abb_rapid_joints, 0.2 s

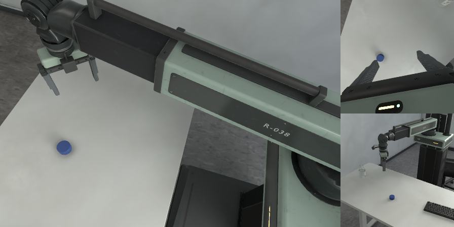R joints 9 157 -1 -90 -145, 716 -112 263, -1 -1 -100, -70 -71 1, 110. Torso joints 739. Camera 391 243 854, 3 -50 -86, -96 -26 11
MoveAbsJ [9.3,156.8,-0.5,-90.5,-144.7], vmax, fine, tool0;
g_MoveTo 110.0;
Set_torso [739.4];

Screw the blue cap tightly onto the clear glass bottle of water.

MoveAbsJ [3.9,167.7,0.1,-90.2,-153.8], vmax, fine, tool0;
